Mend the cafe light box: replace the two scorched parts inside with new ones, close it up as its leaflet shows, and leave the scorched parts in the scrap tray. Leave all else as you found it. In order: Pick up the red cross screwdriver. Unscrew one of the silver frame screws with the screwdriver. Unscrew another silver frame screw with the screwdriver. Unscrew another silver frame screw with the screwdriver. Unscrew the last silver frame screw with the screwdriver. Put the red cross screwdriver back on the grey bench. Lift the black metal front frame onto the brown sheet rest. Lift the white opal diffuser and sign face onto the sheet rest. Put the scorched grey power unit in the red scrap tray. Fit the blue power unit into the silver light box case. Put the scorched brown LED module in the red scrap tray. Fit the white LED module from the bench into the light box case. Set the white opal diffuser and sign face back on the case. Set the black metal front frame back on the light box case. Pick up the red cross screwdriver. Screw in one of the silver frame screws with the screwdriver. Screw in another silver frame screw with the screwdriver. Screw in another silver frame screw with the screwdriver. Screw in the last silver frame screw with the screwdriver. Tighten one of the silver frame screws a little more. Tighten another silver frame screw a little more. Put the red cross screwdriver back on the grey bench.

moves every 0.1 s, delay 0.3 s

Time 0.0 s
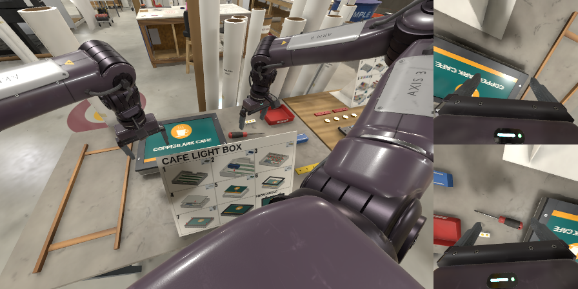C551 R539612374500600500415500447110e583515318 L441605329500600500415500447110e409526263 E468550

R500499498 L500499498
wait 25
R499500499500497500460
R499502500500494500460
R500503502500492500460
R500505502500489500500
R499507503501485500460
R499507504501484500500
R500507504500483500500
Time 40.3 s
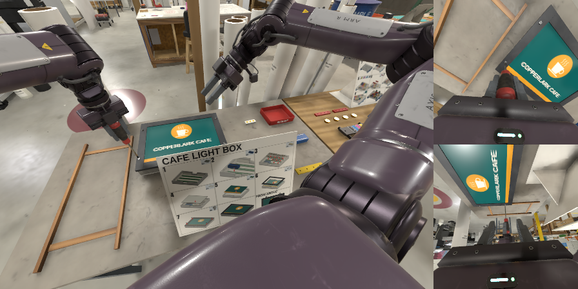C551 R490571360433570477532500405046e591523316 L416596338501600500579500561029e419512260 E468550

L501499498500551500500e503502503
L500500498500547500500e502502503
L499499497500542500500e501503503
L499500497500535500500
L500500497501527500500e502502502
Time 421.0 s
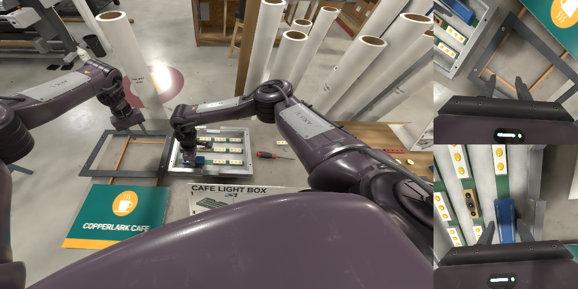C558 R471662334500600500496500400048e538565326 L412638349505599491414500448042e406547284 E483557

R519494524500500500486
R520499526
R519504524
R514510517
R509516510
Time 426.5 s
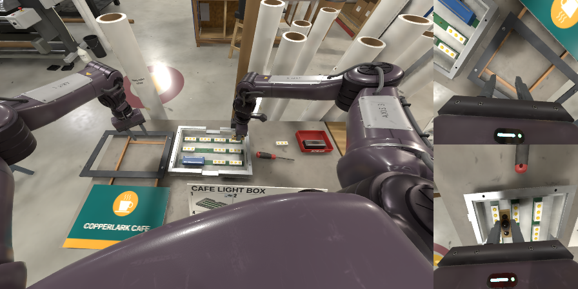C558 R531651358499600500497500400021e588553319 L411639349505599491414500448042e406548284 E483557

R544498506
R545499505
R544498506
R543498507
R545498507
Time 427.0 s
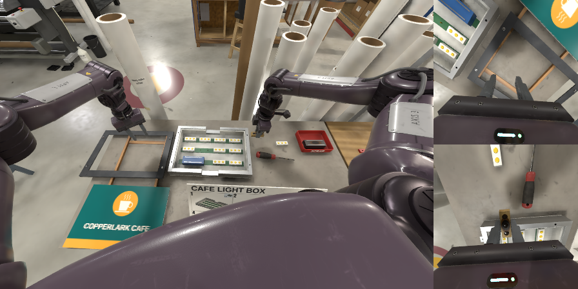C558 R556650362499600500497500400021e601551310 L411639349505599491414500448042e405548284 E483557

R545498507
R545499506e505497494
R544500505500499499500
R544501505
R544502505
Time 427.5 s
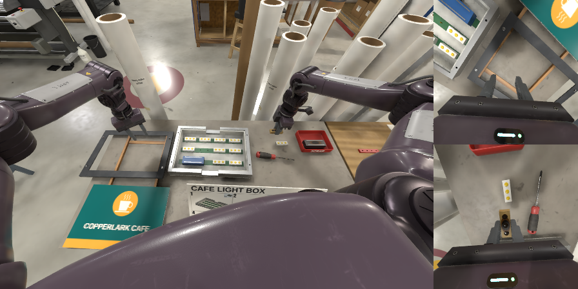C558 R581651367499600499497499400021e608552303 L411640349505599491414500448042e405548284 E483557

R543501505501500500500
R543500503
R545501503
R546502503
R544504502500499500500
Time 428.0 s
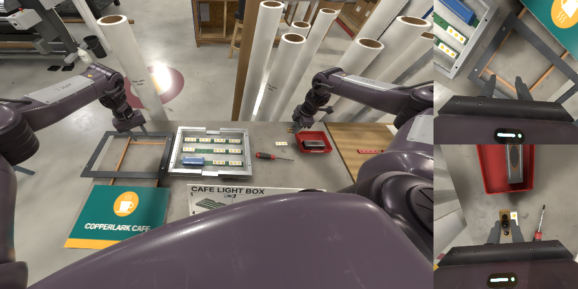C558 R605653370499600500498500400021e609553301 L411641349505599491414500448042e405549284 E483557

R542506502
R538510502e480514519
R531514501
R518515501
R505518499
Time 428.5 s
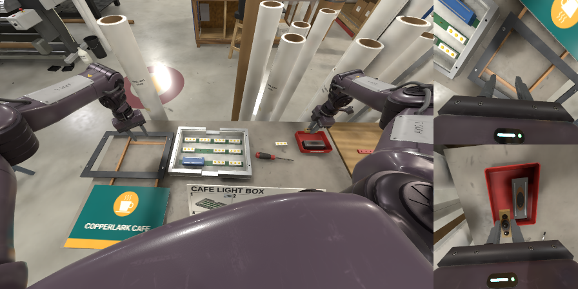C558 R630656372499600499499499400021e603556308 L411639349505599491414500448042e405548284 E483557

R500516497
R499510497
R498504497
hold
hold
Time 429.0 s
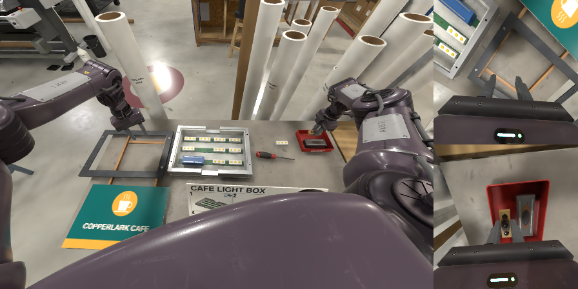C558 R635663373499600500499500400021e597564312 L411638349505599491414500448042e405547284 E483557

hold
R498498497500499500500
R498499497
R499501497
R499504497
R498507497
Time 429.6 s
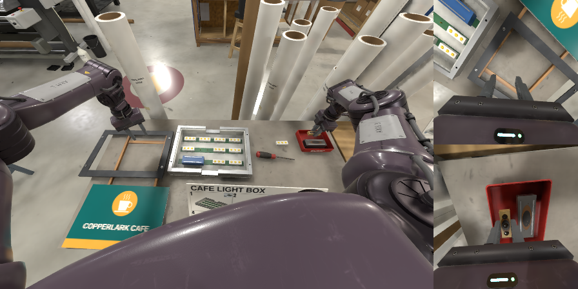C558 R635664373499600499500499400021e596565312 L411638349505599491414500448042e405547284 E483557

R498509496
R498510495501500499500
R498510495
R498507496
R498504497
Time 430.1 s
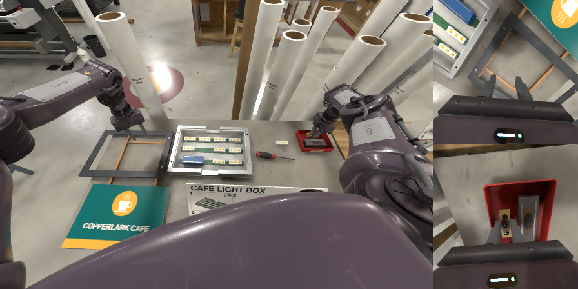C558 R635669372500600500500500400021e594568312 L411638349505599491414500448042e405547284 E483557

R498501497
hold
hold
hold
hold
